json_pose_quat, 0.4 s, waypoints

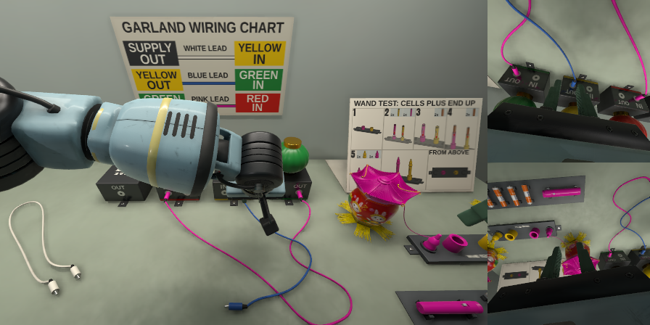R 427 -378 1023, 26 5 -97, -18 98 0, 30. L 564 -20 924, 50 0 -87, -1 100 0, 30. Base. Camera 220 2 1272, 82 0 -58, 0 -100 0
{"right": {"position": [0.427, -0.378, 1.023], "rotation": [0.131, -0.087, 0.987, 0.013], "gripper": 0.030}, "left": {"position": [0.564, -0.020, 0.924], "rotation": [0.258, -0.007, 0.966, 0.000], "gripper": 0.030}, "base": [0.000, 0.000, 0.000]}

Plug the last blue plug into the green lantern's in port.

{"right": {"position": [0.427, -0.379, 1.022]}, "left": {"position": [0.564, -0.022, 0.924], "rotation": [0.258, -0.007, 0.966, 0.001]}, "base": [0.001, -0.052, 0.000]}
